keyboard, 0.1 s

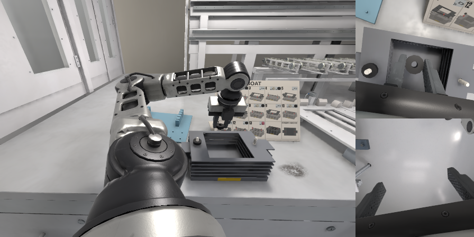R 244 236 -603, 0 100 0, -23 0 97, 110. L 161 273 469, 4 92 38, 100 -1 -7, 30. Base. Head 77 28. Camera 1259, 0 47 88, 100 0 0

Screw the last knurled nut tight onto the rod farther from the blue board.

L> d22 f1 s11 i1 e4 x10
